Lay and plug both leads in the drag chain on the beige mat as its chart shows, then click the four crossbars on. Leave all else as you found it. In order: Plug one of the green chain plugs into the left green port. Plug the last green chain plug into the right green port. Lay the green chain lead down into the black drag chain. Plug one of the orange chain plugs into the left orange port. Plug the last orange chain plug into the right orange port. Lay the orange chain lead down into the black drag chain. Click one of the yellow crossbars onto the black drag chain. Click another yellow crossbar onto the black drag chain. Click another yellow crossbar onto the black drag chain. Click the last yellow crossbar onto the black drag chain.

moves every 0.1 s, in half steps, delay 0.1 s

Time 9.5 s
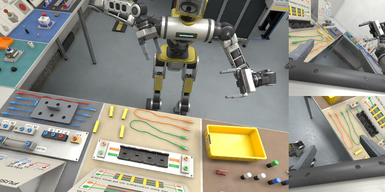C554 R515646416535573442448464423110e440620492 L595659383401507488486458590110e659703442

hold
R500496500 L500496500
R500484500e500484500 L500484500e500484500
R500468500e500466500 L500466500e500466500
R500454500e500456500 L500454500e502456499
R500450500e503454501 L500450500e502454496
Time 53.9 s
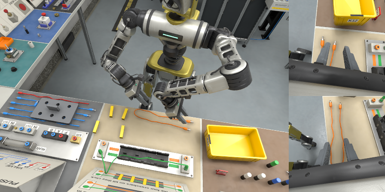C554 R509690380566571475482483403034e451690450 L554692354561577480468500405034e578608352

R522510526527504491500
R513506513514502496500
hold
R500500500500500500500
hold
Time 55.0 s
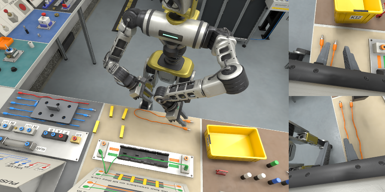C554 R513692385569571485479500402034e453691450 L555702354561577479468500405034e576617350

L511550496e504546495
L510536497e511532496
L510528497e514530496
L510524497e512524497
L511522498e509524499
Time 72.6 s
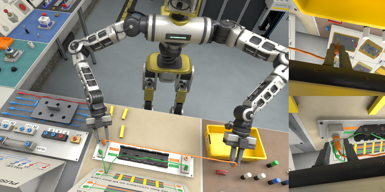C554 R453704330512571430599500517034e419651433 L596689299487564425598500483013e651625386

R500500500
hold
R498488508 L502502499
R495468524 L502506499
R493442536 L503506501499502498500
R491422545 L503506501
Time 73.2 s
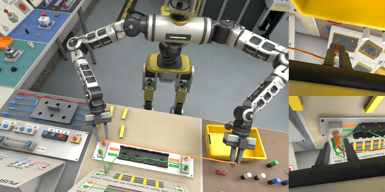C554 R452697334512571430599500517034e416645437 L596690299486564425598500482013e651625386

R499410542500498500500 L503508501500500500500
R515406533503492501500 L502508499
R543422514504482500500 L502508499
R580452490505470501500 L502506499
R602478473505462501500 L502504499
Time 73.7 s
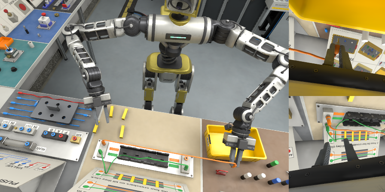C554 R461676340520573434596500530034e414638439 L596691299486564424598499482013e651626386

R608492467505460501500e532556409
R607498465505462501500e541546404 L501502502
R607498465505462504500e548540404 L501502502
R608500467505462504500e555532408 L502502499
R608500467505462504500 L502502499
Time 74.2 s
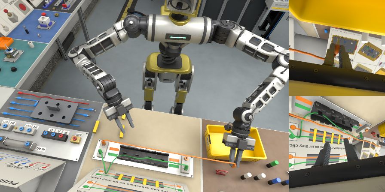C554 R491675331540577450578500562034e426651413 L596692299486564425598499482013e651626386

R606500468505462504500
R604498467505460504500 L502502499
R604500467503460505500 L502502499
R604500467503462505500
R595512465502466503500 L501502502
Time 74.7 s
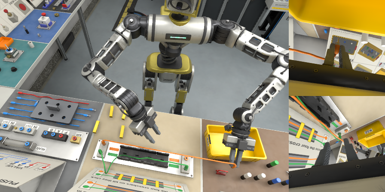C554 R520675321552581471549500587034e448652390 L596692299486564425598499482013e650627386

R581530460502470503500
R552546462500478504500 L502502499
R522550471
R501540481 L500500500
R497520490
